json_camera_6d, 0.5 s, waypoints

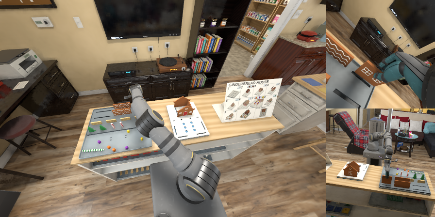R -195 -75 867, -1 62 79, -17 -78 61, 2, tips 13 31 105, 20 45 106, 6 46 105. Base. Camera 1555, 0 -65 -76
{"arm": {"position": [-0.195, -0.075, 0.867], "rotation": [-0.986, 0.125, -0.112, -0.168, -0.776, 0.607], "gripper": 0.002, "thumb": [0.013, 0.031, 0.105], "index": [0.020, 0.045, 0.106], "middle": [0.006, 0.046, 0.105]}, "base": [0.000, 0.000, 0.000]}

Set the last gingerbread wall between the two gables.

{"arm": {"position": [-0.125, -0.115, 0.857], "rotation": [-0.963, -0.210, 0.166, 0.268, -0.757, 0.596], "gripper": 0.000, "thumb": [0.015, 0.046, 0.099], "index": [0.019, 0.038, 0.103], "middle": [0.005, 0.040, 0.102]}, "base": [0.000, 0.000, 0.000]}
